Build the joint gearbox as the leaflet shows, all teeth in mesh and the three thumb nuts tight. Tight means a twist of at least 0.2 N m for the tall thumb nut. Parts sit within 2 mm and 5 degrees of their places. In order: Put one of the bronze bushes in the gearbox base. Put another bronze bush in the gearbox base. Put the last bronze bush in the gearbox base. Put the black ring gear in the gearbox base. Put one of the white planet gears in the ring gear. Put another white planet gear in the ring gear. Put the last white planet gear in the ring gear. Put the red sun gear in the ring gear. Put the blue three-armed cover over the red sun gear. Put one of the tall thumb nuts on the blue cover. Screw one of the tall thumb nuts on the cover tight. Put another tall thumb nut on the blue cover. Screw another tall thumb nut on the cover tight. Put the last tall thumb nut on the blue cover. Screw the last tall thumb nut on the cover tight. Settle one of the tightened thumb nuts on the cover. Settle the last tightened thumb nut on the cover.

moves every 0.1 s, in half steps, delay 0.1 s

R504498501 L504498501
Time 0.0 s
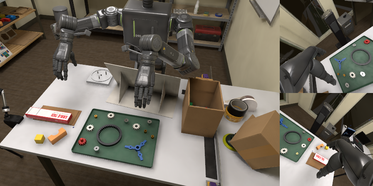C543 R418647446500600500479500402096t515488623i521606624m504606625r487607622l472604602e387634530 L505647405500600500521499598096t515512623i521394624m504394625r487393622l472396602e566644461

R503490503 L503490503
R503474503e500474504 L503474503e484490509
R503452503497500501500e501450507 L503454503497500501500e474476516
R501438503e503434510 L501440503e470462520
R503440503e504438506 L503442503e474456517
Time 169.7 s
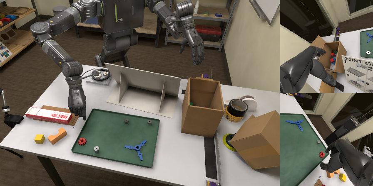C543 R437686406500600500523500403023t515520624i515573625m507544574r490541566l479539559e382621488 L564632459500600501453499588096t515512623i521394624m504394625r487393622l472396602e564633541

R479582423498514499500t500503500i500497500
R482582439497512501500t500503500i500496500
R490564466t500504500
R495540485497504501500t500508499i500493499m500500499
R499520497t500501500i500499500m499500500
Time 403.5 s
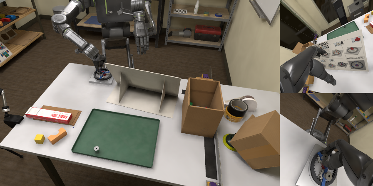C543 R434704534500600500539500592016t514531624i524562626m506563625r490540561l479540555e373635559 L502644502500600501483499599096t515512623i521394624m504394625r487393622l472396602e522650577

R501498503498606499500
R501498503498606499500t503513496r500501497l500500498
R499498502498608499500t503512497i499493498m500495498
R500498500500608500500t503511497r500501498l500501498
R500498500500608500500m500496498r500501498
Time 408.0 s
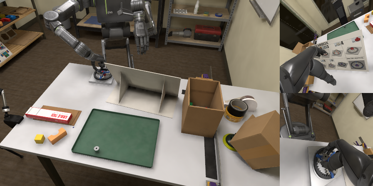C543 R434704534502600500555499584028t515525624i524568626m506569625r490540566l479539560e369633560 L502643501500600501483499599096t515512623i521394624m504394625r487393622l472396602e522649577

R501500503499372502500e605496465
R499498502497372501500e597490472
R499498502497372503500e584486480
R499496502497386503500e564484487
R500498500499426504500
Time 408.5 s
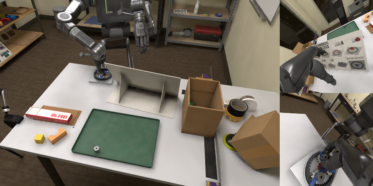C543 R435704535502600501458500591028t515525624i524568626m506569625r490540566l479539560e389631554 L502644502500600501483499599096t515512623i521394624m504394625r487393622l472396602e522649577

hold
hold
hold
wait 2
Rt500504500i500495500m500497500
R501498503500504500500t500505500i500494500m500496500
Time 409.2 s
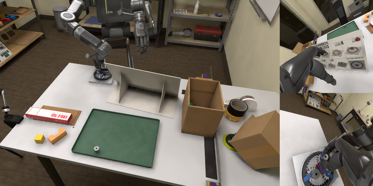C543 R434704534500600501446500584027t515526624i524567626m506568625r490540566l479539560e391630554 L502644502500600501483499599096t515512623i521394624m504394625r487393622l472396602e522649577

R499498502500512500500t500505500i500494500m500496500
R499498502500524500500t500504500m500496500
R499498502498542499500t501507498i499496499m500498499r500500499
R501498503498570499500t502514496i498494498m500496498r500500497l500500498
R499498502500592500500m500496498l501500497
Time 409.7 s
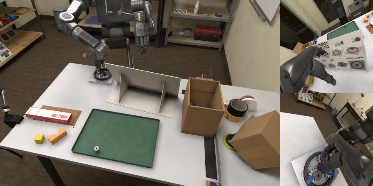C543 R434704534501600500471500596017t515530624i524562626m506563624r490540565l479539559e387632554 L502644502500600501483499599096t515512623i521394624m504394625r487393622l472396602e522649577

R499498504500604500500t502513496i499492497m500495498r500500497
R499496504500608500500t502514496r500500497l501500497
R500496504500610500500t503515495i499491497m500494498r500500497
R501496503500608500500t504516495r500500497l500500498
R501496503500608500500i498492498r500500497l500500498
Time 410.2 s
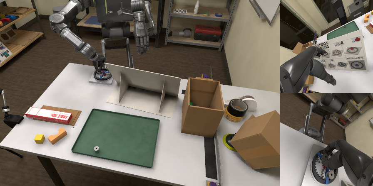C543 R434705534500600500554500584016t514531624i524561625m506563624r490540560l480539555e369636561 L502644502500600501483499599096t515512623i521394624m504394625r487393622l472396602e522649577

R501496503498608499500t504515496l500500498
R501498503498610499500
R501498503498608499500t503513496r500501498l500501499
R499498502498608499500t503512497i498492498m500495499l500501499
R499498502498608499500t503511497i498493498m500496499
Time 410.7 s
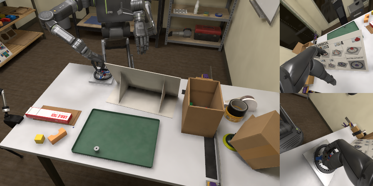C543 R434705534499600500599501511016t515531624i524562626m506563625r490541557l479540552e351634572 L502644502500600501483499599096t515512623i521394624m504394625r487393622l472396602e522649577

R499498502494602500500t503510498r499501499l500501499
R497500501488594502500t502508498i499493498
R497500501490594504500t501507498i499493498m500497499r500502499
R501498503500610500500t501506498i499494498l500501500
R502498501504622495500t500505499r500501500
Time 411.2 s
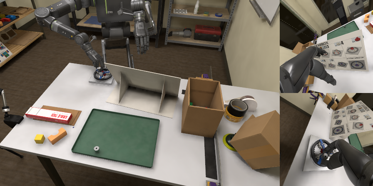C543 R433704534497600499576501435017t516532624i524563626m506564625r490543556l479541551e345634577 L502644502500600501483499599096t515512623i521394624m504394625r487393622l472396602e522649577

R502498501500622494500i499493498
R502496501497610497500t501508498i498492498m500496499
R502496501498590499500
R502498501499572502500i499494498m500497499
R502498501499564502500t502507498i499495498m500498499
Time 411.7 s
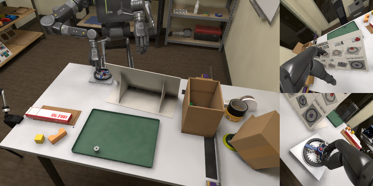C543 R434704534501600501503501400016t515531624i524562626m506562625r490543556l479542551e355646572 L502644502500600501483499599096t515512623i521394624m504394625r487393622l472396602e522649577

R499498502499562502500m500499499
R499498502500562500500
R501496503500562500500t502509497i499494498m500498499
R502496501499560502500t501512497i499493498m500497499
R502496501499552502500t501513496m500496499
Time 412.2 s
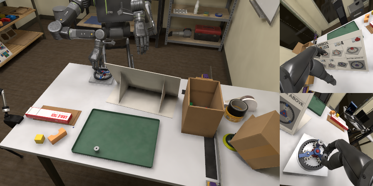C543 R434704535501600500453501411017t515530624i524562625m506563624r490543556l479542551e367654568 L502644502500600501483499599096t515512623i521394624m504394625r487393622l472396602e522649577

R500496500499532502500t502514496i498492498
hold
Rt503513496
R499498502t503512497i499494498
Rt502510497i499495498m499498499
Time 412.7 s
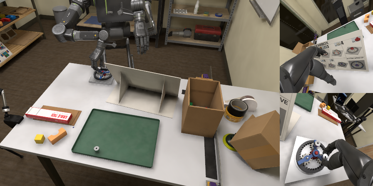C543 R434704534500600500441500419016t515530624i524561626m506562625r490543556l479542551e371656567 L502644502500600501483499599096t515512623i521394624m504394625r487393622l472396602e522649577

R501498503500488500500t501504499i500498499m500499499
R501500503500472500500t499500500i500501500m500501500
R499500502500438500500t500499500e446468511
R499500502500404500500t500498500i500501500m500502500e417452523
R499498502500382500500t500498500i500502500m500503500e402444536
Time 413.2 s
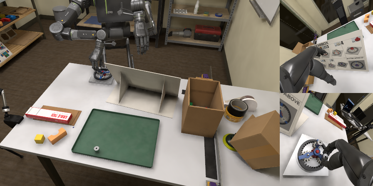C543 R434705534500600500472500404021t515528625i524563626m506564625r490543556l479542551e362651569 L502644502500600501483499599096t515512623i521394624m504394625r487393622l472396602e522650577

R500498504500374500500t499497500i500504500m500504500e401444547
R500496504500372500500e417442546
R503496503499374497500i500504500r500499502l500499501e439428529
R503496503499388497500i500503500r500498504l501498504e464416509
R502496501499410497500m500501501r500499503e489416491
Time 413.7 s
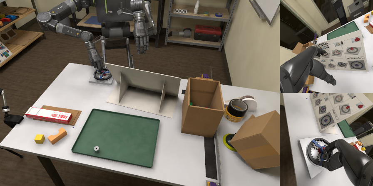C543 R434705534499600500566501425028t514525625i524568625m506567625r490541559l478540553e346636576 L502644502500600501483499599096t515512623i521394624m504394625r487393622l472396602e522650577

R502496501499422497500r500499505l501499505e502430484
R500496500501428498500r500499505e512444481
R500496500499434497500t501500500l500500503e515468484
R501494498499438497500r500500502
R501498503500438500500r500500502l500500501
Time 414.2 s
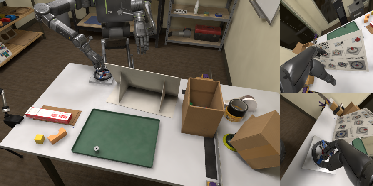C543 R434705534500600499596500473029t515525625i524569625m506568626r490540565l479539559e348625573 L502643502500600501483499599096t515512623i521394624m504394625r487393622l472396602e522649578

R503498503500432500500
R503498503500416500500
R502498501501402498500e548532466
R504496501501388498500e571524453
R504496501498382499500e588516447
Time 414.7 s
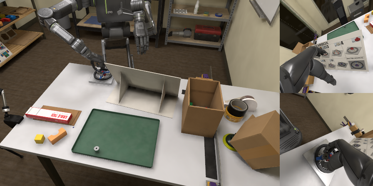C543 R434705534501600500591499542029t515525625i524569625m506568626r490540566l479539559e357631567 L502644502500600501483499599096t515512623i521394624m504394625r487393622l472396602e522650577

R504496501498376499500e600510450
R501498503499376502500e606506452
R501498503499374502500e608502457
R501498503497376501500e602496466
R501498503497374501500e592490475
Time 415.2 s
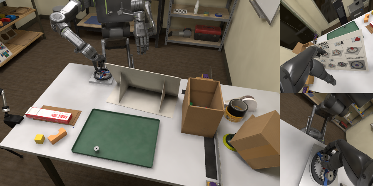C543 R435705534502600501513499599029t515525625i524569625m506568626r490540566l479539559e379633556 L502644502500600501483499599096t515512623i521394624m504394625r487393622l472396602e522649577

R499498502497378503500e578486482
R498498499499414504500
R498496499499460504500
hold
hold
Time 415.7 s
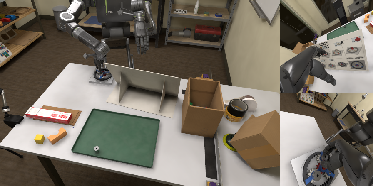C543 R434705535501600501456499590029t515525625i524569625m506568626r490540566l479539559e390631554 L502644502500600501483499599096t515512623i521394624m504394625r487393622l472396602e522649577

hold
Rt500506500i500495500m500494500
R502498501497504501500
R500498500497514501500t500505500i500495500m500495500
R499498502500528500500t500503499i499499500m500499499
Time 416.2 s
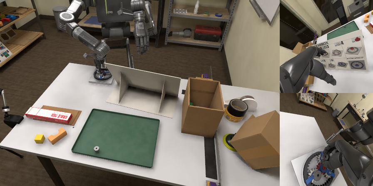C543 R434705534500600500459500591020t515529625i524564625m506563626r490540566l479539559e389631554 L502644502500600501483499599096t515512623i521394624m504394625r487393622l472396602e522649577

R499498502500542500500t500508498i499497499m500496498r500500498l500500499
R499498502500552500500t501513496i499495498m500494497r500500497l501500497
R499498502500560500500t502513496r500500497
R499498504501562498500t503513496i499494498m500493497r500500497l501500497
R499498504501564498500t503515495i499493498m499491497r500500497
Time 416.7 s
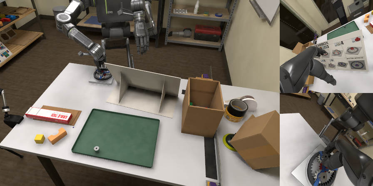C543 R434705534500600500499500600017t514531624i523563625m507563625r490540563l479539556e383633556 L502644502500600501483499599096t515512623i521394624m504394625r487393622l472396602e522649577

R499498504500564500500t503518494i499492497m499490496r500500497l500500498
R499496502500564500500t504521493i499491497m499490496r500500497l500500498
R501496503500562500500l500500498
R501498503500564500500r500501497l500501498
R501498503500564500500t504520494i498492498
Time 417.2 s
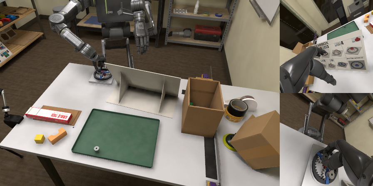C543 R434705534500600500549500587016t514531624i524562624m505562625r491540558l479540553e371635560 L502644502500600501483499599096t515512623i521394624m504394625r487393622l472396602e522649577

R501496503498556499500
R501496503498542499500t505518494i498492498r499501499l500501499
R501498503500530500500t505516495i499493498m500491497
R501498503501522498500t505515496i499494498m500492497r499501499
R501498503500492500500r500502499
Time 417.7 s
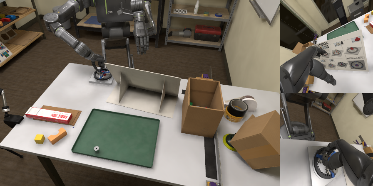C543 R434705534500600500575500566016t513531624i524562625m505562625r490541557l479541551e363636564 L502644502500600501483499599096t515512623i521394624m504394625r487393622l472396602e522649577

hold
Rt506515495
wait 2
Rt503509498i499496499m500496499
R501496503t500501500i500499500m500499500
Rt500499500i500501500m500501500
R501496503t500499500i500502500m500502500
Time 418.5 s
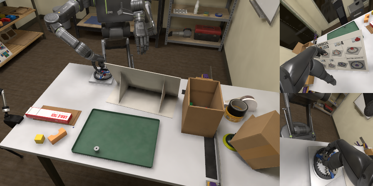C543 R434705534500600500570500571018t514529624i524563625m505562625r490543556l479541551e364636563 L502644502500600501483499599096t515512623i521394624m504394625r487393622l472396602e522649577

Rt501499500i500502500
Rt501498500i500503500m500502500
Rt501494500i500506500m500506500r500499502l500499502
Rm501506500r500498506l500498505
Rr500499505l500499504
hold
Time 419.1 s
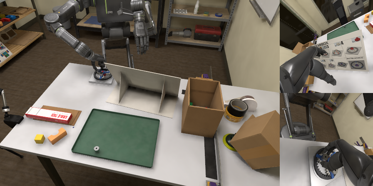C543 R434704534500600500571500571032t514523624i524570625m506570625r490541560l478540554e364636563 L502644502500600501483499599096t515512623i521394624m504394625r487393622l472396602e522649577

Rm500501500r500500502l500500502
R502494501r500500502
R501490503t501500500r500500502l500500502
R501484503r500500502l500500502
R501478503r500500502
R501470503r500499502l501499502
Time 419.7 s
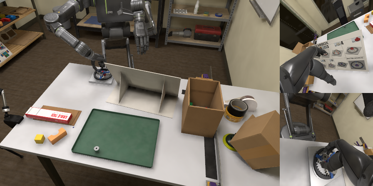C543 R434703534500600500571500571033t515522624i524571625m506571625r490541564l478540558e364635563 L502644502500600501483499599096t515512623i521394624m504394625r487393622l472396602e522649577

R501470503
R502476501
R502486501
R502492501
hold
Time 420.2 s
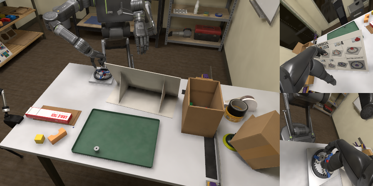C543 R434698534500600500571500571033t515522624i524571625m506571625r490540566l479539560e363634563 L502644502500600501483499599096t515512623i521394624m504394625r487393622l472396602e522649577

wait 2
Ri500501501
Rt500493501i499509502m500505501r500499504
Rt499481502i498518502m500516502r499499521l501497511
Rt500472500i498528499m499522502r497522548l499507536
Rt500474497i498525497m498523500r495551550l495539546
Rm498520498r498562529l491565527
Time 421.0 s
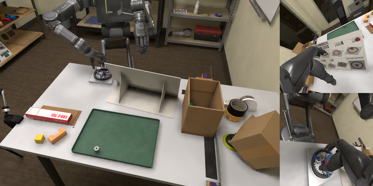C543 R434698534500600500571500571080t515499626i522597627m506590628r489549606l480540588e363634563 L502644502500600501483499599096t515512623i521394624m504394625r487393622l472396602e522649577

Rr500543506l494554505
Rr502519498l499524495
Rm500502499r501507498l501506497
Rt500504501i500499500m500499499r500501499l500504498
R501498503500490500500t500511502i500493501m500493500r500494500l500499501
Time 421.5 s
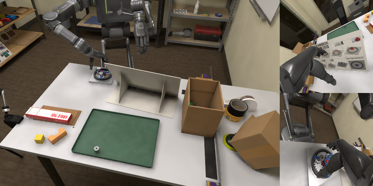C543 R434698534500600500571500571096t515488623i521604625m504606625r488606622l472601604e363634563 L502644502500600501483499599096t515512623i521394624m504394625r487393622l472396602e522649577

R501498503500474500500t500516501i500489500m500488500r500488500l500494504e522494487
R503498503500462500500t500513500m500488500r500488500l500493504
R504496501500458500500t500510500i500496498m500488500r500488500l500491504
R504498501499458502500t500510500i500494499m500488500r500488500l500489503
R501498503499458502500t500514500i500488500m500488500r500488500l500489502
